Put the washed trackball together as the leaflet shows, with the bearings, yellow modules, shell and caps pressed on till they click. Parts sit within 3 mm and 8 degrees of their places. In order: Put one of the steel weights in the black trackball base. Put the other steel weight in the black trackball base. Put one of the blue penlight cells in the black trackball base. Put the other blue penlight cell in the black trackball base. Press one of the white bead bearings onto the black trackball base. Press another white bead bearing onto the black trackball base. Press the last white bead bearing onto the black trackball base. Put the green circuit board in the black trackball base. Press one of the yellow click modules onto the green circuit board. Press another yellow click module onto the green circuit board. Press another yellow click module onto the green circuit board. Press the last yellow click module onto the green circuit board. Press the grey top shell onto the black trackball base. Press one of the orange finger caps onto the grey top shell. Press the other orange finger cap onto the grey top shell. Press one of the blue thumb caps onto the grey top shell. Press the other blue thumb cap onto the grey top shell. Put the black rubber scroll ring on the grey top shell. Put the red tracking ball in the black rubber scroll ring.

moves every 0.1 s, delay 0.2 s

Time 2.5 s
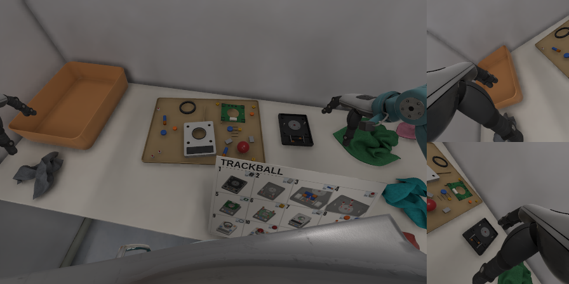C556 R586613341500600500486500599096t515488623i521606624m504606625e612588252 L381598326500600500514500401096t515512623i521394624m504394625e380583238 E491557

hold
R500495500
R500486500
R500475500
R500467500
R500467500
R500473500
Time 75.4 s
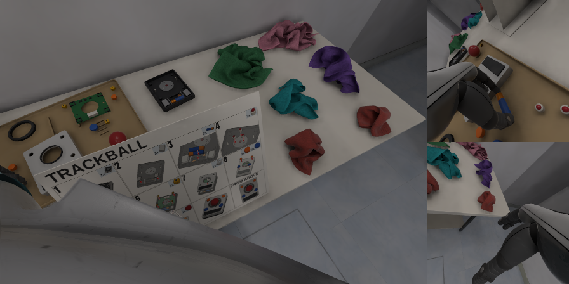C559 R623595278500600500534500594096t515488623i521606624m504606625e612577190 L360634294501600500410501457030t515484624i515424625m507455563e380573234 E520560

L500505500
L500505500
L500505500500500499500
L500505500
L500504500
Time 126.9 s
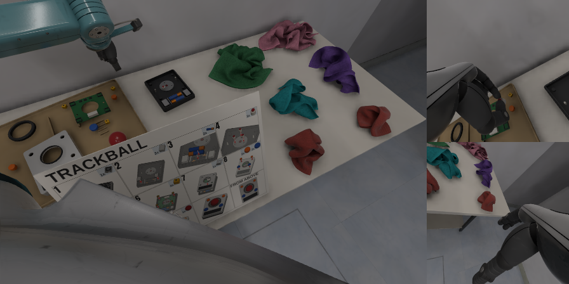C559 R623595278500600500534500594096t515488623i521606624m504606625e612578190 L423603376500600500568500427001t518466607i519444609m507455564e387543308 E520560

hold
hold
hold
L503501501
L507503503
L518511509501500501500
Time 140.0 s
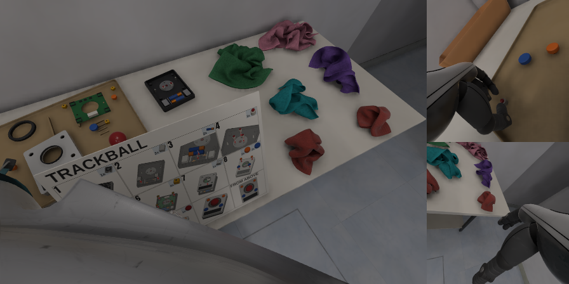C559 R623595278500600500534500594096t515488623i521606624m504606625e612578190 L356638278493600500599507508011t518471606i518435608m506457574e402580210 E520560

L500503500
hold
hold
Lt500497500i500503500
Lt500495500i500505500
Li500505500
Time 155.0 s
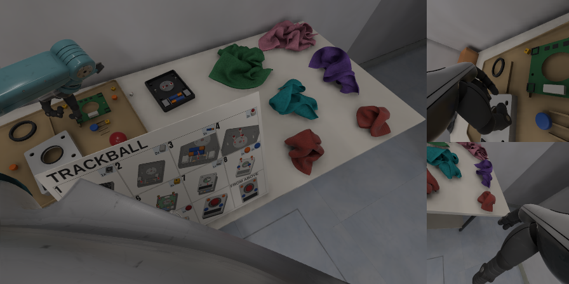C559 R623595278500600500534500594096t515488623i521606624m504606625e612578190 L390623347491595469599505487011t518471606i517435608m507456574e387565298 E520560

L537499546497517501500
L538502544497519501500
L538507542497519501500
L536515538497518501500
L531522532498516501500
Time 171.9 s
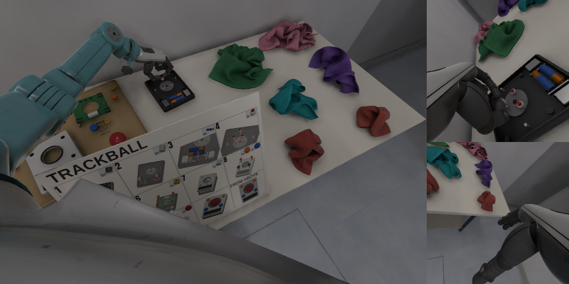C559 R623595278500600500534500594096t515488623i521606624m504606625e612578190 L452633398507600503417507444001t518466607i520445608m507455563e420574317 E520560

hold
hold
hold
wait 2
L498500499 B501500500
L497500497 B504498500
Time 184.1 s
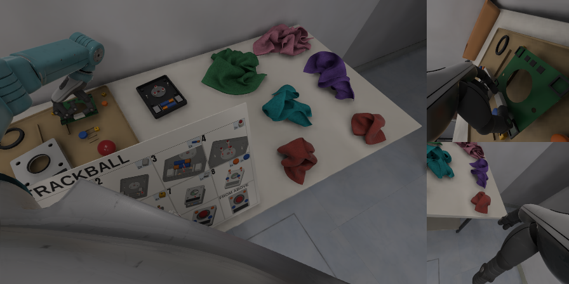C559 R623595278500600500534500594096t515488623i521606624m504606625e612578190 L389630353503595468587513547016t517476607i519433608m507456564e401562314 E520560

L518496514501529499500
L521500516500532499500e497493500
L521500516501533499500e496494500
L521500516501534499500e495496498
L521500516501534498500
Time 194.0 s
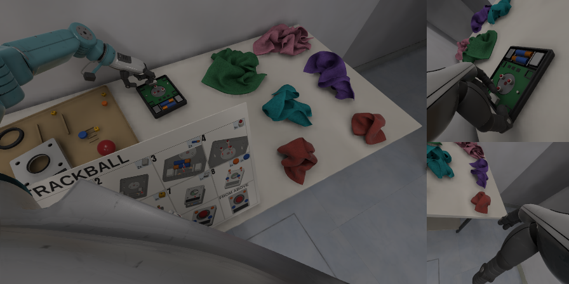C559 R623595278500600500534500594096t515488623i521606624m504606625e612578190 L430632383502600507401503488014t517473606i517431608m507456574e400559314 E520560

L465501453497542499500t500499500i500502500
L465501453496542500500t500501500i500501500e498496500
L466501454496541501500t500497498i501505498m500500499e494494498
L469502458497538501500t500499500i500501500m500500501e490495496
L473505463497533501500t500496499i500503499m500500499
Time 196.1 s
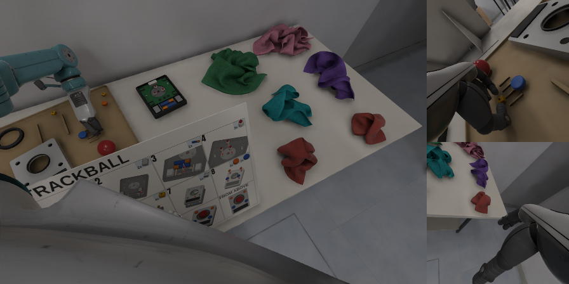C559 R623595278500600500534500594096t515488623i521606624m504606625e612578190 L402641345504600493449508586011t517471606i518435607m507456574e398561312 E520560

hold
Lt500495500i500505500
hold
hold
Li501505500
hold
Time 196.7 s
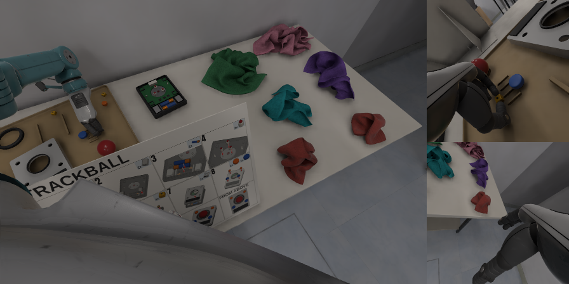C559 R623595278500600500534500594096t515488623i521606624m504606625e612578190 L402642345504600493449508586005t517467606i518439608m507456574e398561312 E520560

Lt500501500i500501500
Lt501500499i500501499m500500499
Lt501498498i500502498m500500497
hold
Lt500496499i500504499m500500497
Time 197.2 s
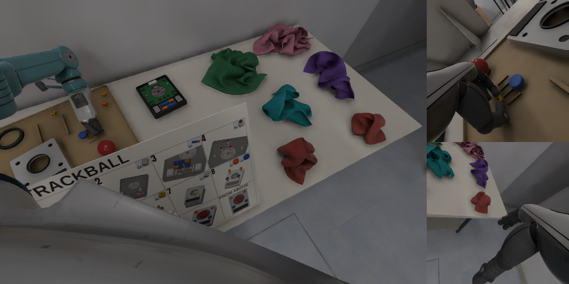C559 R623595278500600500534500594096t515488623i521606624m504606625e612578190 L402641345504600493449508586004t518467606i518441608m507456574e398561312 E520560

Lt500497499m500500497
Li501504499m500500497
Lm500500497
L501498500m500500497
L501493501
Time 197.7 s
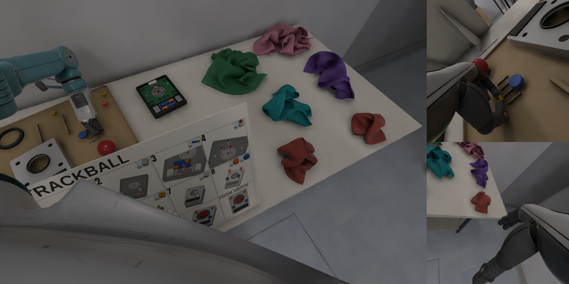C559 R623595278500600500534500594096t515488623i521606624m504606625e612578190 L402641345504600493449508586002t518466606i518442608m507456569e398561312 E520560

L505486504500496500500m500500497
L512477508500490500500
L524477516500481500500
L536484524500472500500m500499499
L545493530500465500500
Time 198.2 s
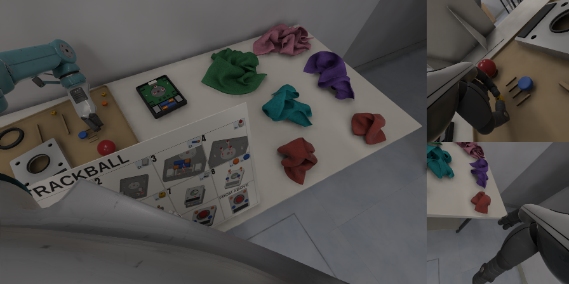C559 R623595278500600500534500594096t515488623i521606624m504606625e612578190 L406634348504600494440507580002t518466606i519442608m507456565e395557311 E520560

L550498533500461500500e502500502
L552500534501459499500e499499501
L553500535501458499500
L554500535501458500500
L554501535501458500500
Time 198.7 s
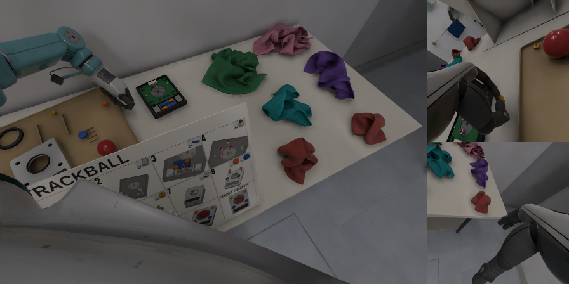C559 R623595278500600500534500594096t515488623i521606624m504606625e612578190 L431631364506600497403507525003t518466606i519442608m507455564e396557312 E520560

L551501534501460500500
L546501531501464500500e513495511
L537503524502471499500
L526506516502481499500
L514509509502489500500
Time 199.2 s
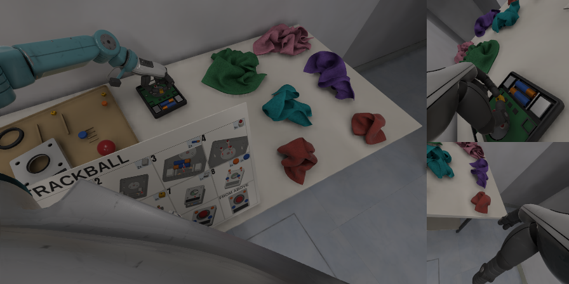C559 R623595278500600500534500594096t515488623i521606624m504606625e612578190 L458632382506600501411506455003t518466606i519442608m507455564e401556316 E520560

L505507505
L502504501
L500503500500500500500
L500501500
hold
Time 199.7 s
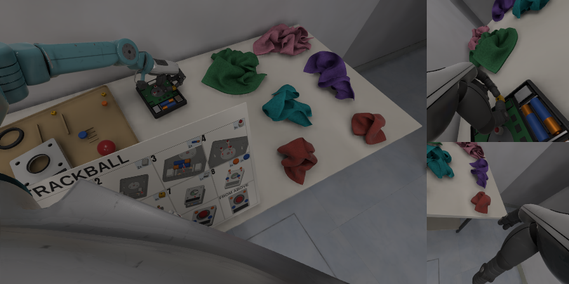C559 R623595278500600500534500594096t515488623i521606624m504606625e612578190 L463635385506600504418507443003t518466606i519442608m507455564e404557318 E520560

hold
L499501499501500499500
L499503499503499497500
L499504499503499497500
L499505499
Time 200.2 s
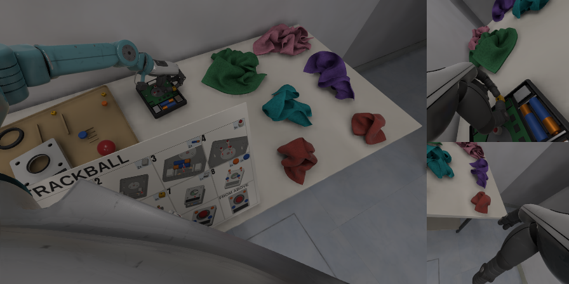C559 R623595278500600500534500594096t515488623i521606624m504606625e612578190 L463635385508600506418510443003t518466606i519442608m507455564e403558317 E520560

L499504500
L500504500
L501504500
L501504500
L500503500
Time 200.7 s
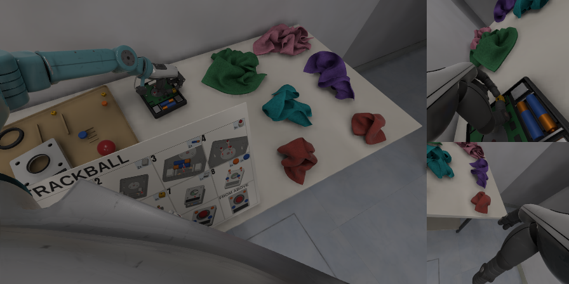C559 R623595278500600500534500594096t515488623i521606624m504606625e612578190 L463638385509599507419511443003t518466606i519442608m507455564e404560316 E520560

L499504500
L499504500
L500504500
L500504500
hold
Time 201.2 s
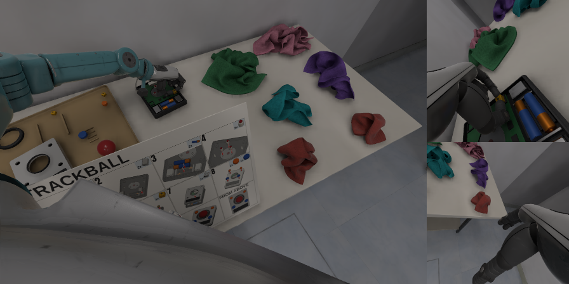C559 R623595278500600500534500594096t515488623i521606624m504606625e612578190 L463639385509599507419511443003t518466606i519442608m507455564e404561317 E520560

hold
L500500501500500500500
hold
hold
L500501500
L500500500
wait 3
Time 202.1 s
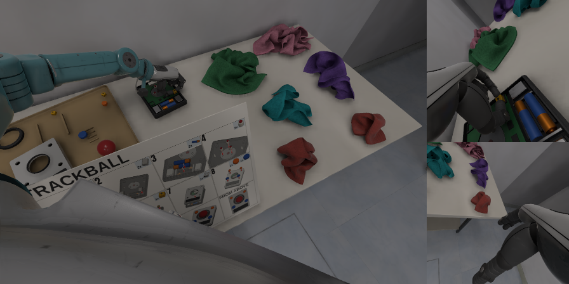C559 R623595278500600500534500594096t515488623i521606624m504606625e612578190 L463639385509599507419512443003t518466606i519442608m507455564e404561316 E520560

Lt500497499i500505497
Lt500499500i500502499
Lt501500500i501500500
Lt500501500i500499500
Lt500502500i500498500
Lt500503501i500497500
Lt500504501i500497500
Lt500502500
Lt500500499
hold
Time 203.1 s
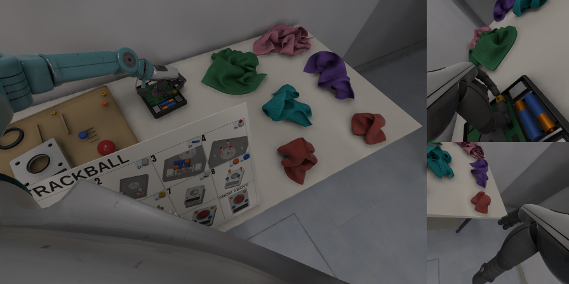C559 R623595278500600500534500594096t515488623i521606624m504606625e612578190 L463639385509599507419512443008t518470607i519439608m507455564e404561316 E520560

hold
L499498500
L497494499500498500500
L489487499500492501500i500499500m500501503
L481482500500485501500t499501500i499497500m500501507
L476487499499481500500m500501507
L475495498499480500500m499500506e483490490
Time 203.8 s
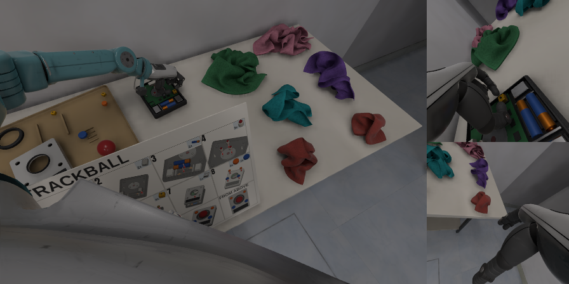C559 R623595278500600500534500594096t515488623i521606624m504606625e612578190 L460635385507599508424511436008t518470606i519437608m507456566e399555316 E520560

L475499498499479500500t500501500m499500504e483504485
L470501499499475500500e482512480
L457500499499465500500e481513478
L446499500500457500500
L443498501500455500500
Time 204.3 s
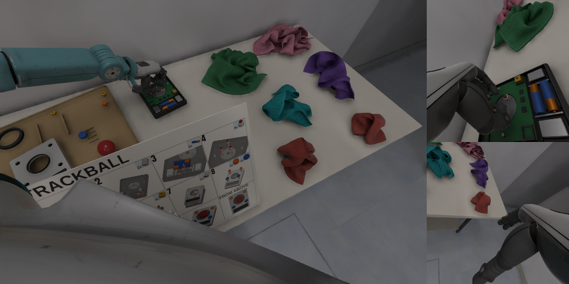C559 R623595278500600500534500594096t515488623i521606624m504606625e612578190 L444633384504600508456509410011t517471606i518435608m506457574e390556307 E520560

L444499500500455500500
L444500499499454500500
L445501499499455500500
L449503499499458500500
L457506499499464500500
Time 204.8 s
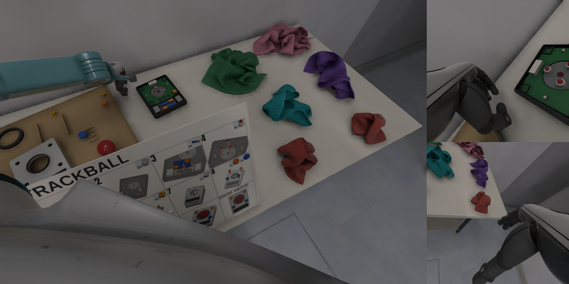C559 R623595278500600500534500594096t515488623i521606624m504606625e612578190 L414632384497600508537508407011t517471606i518435608m506457574e386557302 E520560

L469511498499474500500e510506508
L480514499499484501500
L491511500500492501500
L497507500500497500500
hold
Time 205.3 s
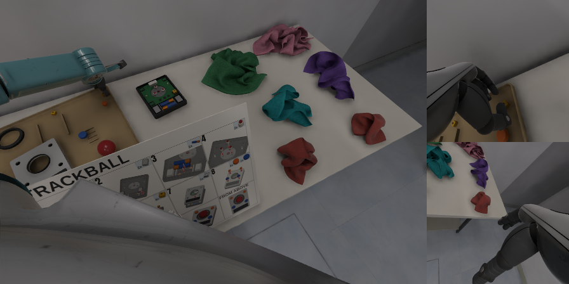C559 R623595278500600500534500594096t515488623i521606624m504606625e612578190 L396637384494600504577507436011t517471606i518435608m506457574e390560305 E520560

hold
hold
L500499500
L500498500
L500498500
L502499499500502500500
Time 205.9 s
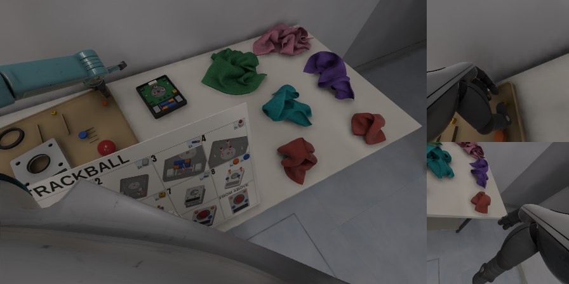C559 R623595278500600500534500594096t515488623i521606624m504606625e612578190 L396638384494600504578507437011t517471606i518435608m506457574e390560305 E520560

L503499499500504500500
L502500499499504500500
hold
L500500500500501500500
hold
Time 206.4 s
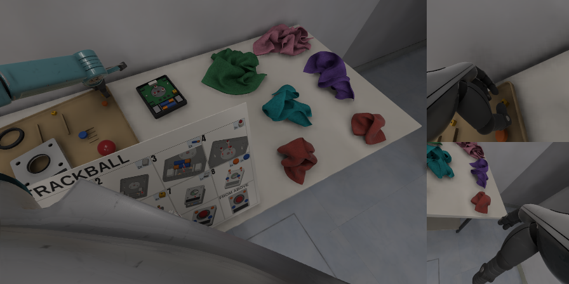C559 R623595278500600500534500594096t515488623i521606624m504606625e612578190 L397637383495600504575507434011t517471606i518435608m506457574e389560305 E520560

hold
L500502499500498500500t500498500i500502500
L499504498500496500500i500502499
L500506499i500502500
L500507500i500502499
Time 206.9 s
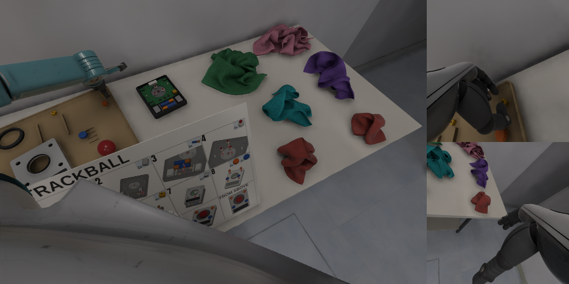C559 R623595278500600500534500594096t515488623i521606624m504606625e612578190 L397638383494600504576507435009t517470606i518436608m506457574e390560305 E520560

L500508500i500501500
L500508499i500502499
L500505499i500500501
L500502500
hold
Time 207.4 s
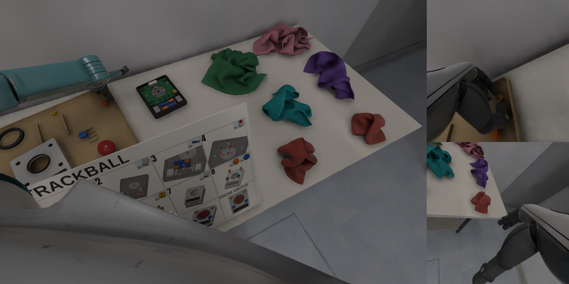C559 R623595278500600500534500594096t515488623i521606624m504606625e612578190 L397642383494600504576507436007t517469606i518437607m506457574e391562305 E520560

Lt500495500i500505499
hold
Li500506499
Lt500499500i500503500
Lt500501499i500501499
Lt501499498i501503498m500500497
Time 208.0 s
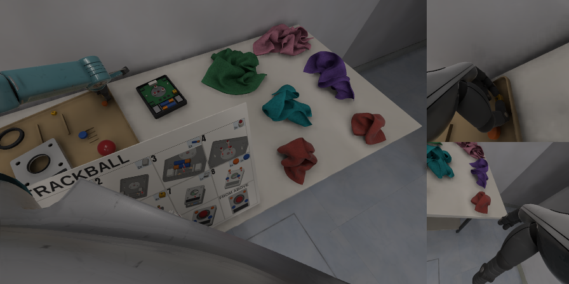C559 R623595278500600500534500594096t515488623i521606624m504606625e612578190 L397642383494600504576507436002t517465606i518441608m506457574e391562305 E520560

hold
Lt501497499i501504499m500500497
Lm500500497
Lt500497499m500500497
L500499500t500496499m500500497
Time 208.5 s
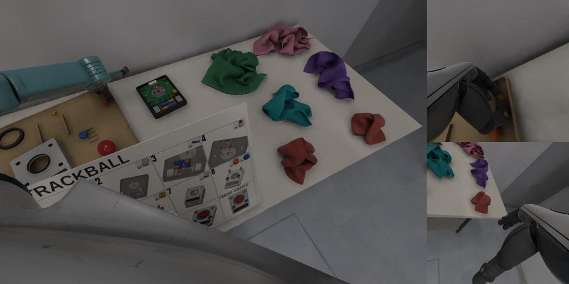C559 R623595278500600500534500594096t515488623i521606624m504606625e612578190 L397642383494600504576507436002t518466606i519442608m506456570e391562305 E520560

L500498500m501500497
L500497500
L500496500i500504498m500500497
L501495500
L507488501500501500500
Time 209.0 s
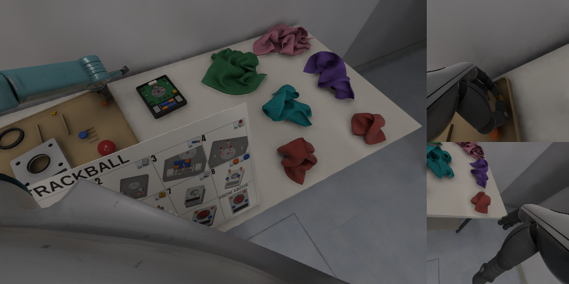C559 R623595278500600500534500594096t515488623i521606624m504606625e612578190 L397641383495600504576507436002t518466606i519442608m507456566e391562305 E520560

L517478503500504500500m500499499
L530477506500507500500
L545486508500509500500
L553495509500511500500
L553499510500512500500e520507515
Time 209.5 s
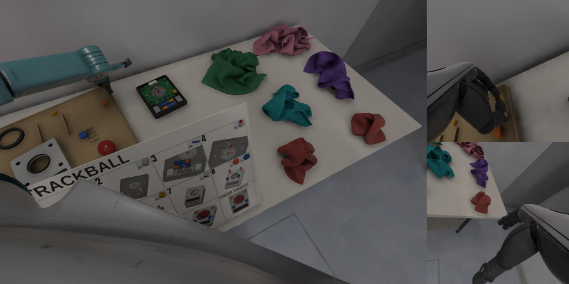C559 R623595278500600500534500594096t515488623i521606624m504606625e612578190 L406632385495600505572507431002t518466606i518442608m506456563e392561307 E520560

L545503508500510500500
L532507506500507500500
L518509503500504500500
L507507501
L501504500
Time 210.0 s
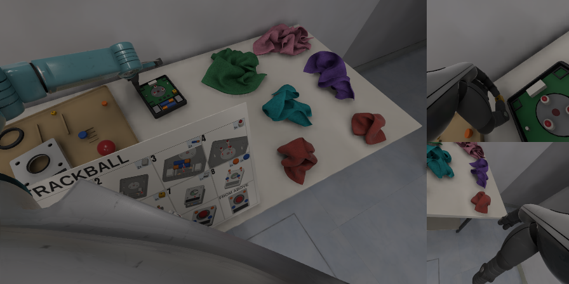C559 R623595278500600500534500594096t515488623i521606624m504606625e612578190 L429633389495600506559507419002t518466606i518442608m506455563e401565312 E520560

hold
hold
hold
L501501500500501500500
L503503500499502502500
L503504500498502503500
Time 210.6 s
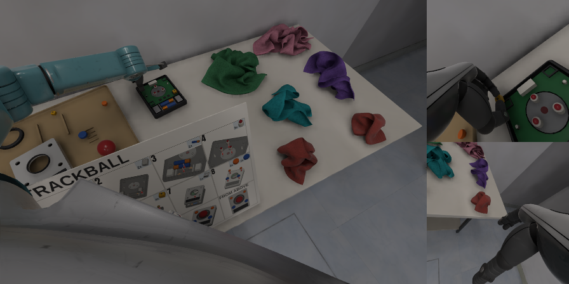C559 R623595278500600500534500594096t515488623i521606624m504606625e612578190 L430635389495600506558507419002t518466606i518442608m506455563e401565312 E520560

L502504500
L500504500
L500504500
L500504500
L500504500
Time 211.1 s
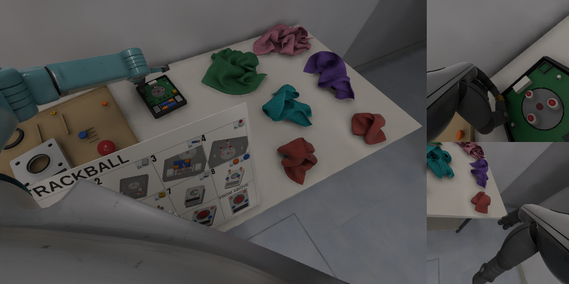C559 R623595278500600500534500594096t515488623i521606624m504606625e612578190 L431637389493600504556507418002t518466606i518442608m506455563e403566313 E520560

L500504500
L500504500
L500504500
L500505500
hold
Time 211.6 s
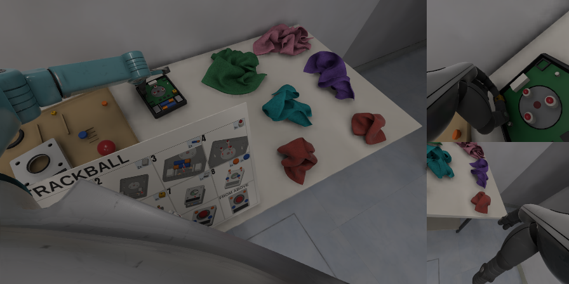C559 R623595278500600500534500594096t515488623i521606624m504606625e612578190 L431639389493600504556508418002t518466606i518442608m506455563e404567313 E520560

L500500500
hold
hold
hold
L500501500
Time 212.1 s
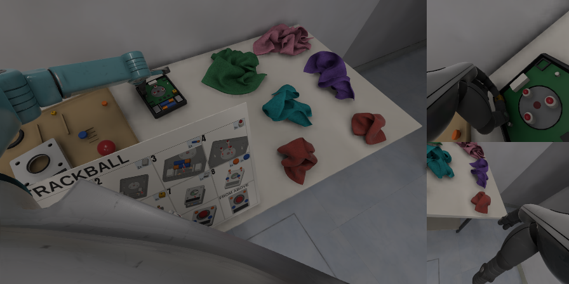C559 R623595278500600500534500594096t515488623i521606624m504606625e612578190 L431639389493600504556507418003t518466606i518441607m506455563e404567313 E520560

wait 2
Lt500499499i500502499
Lt500501500i500499500
hold
Lt500502500i500498500
Lt500503500i500497500
Lt500503500i499496500
L500500500t500503501i499496501
Lt500503501i499496501
Lt500504501i499495502
hold
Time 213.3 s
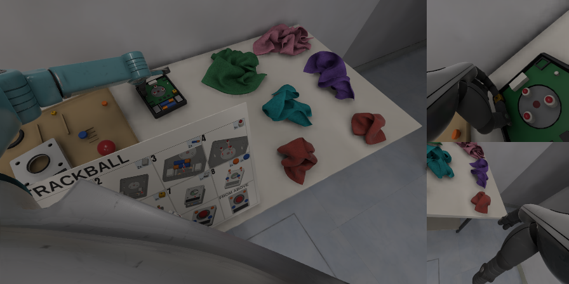C559 R623595278500600500534500594096t515488623i521606624m504606625e612578190 L431639389493600504556507418006t517468606i518440607m506455563e404567313 E520560

Li499494502
Lt501503501
Li499494502
L499498501
L498493500
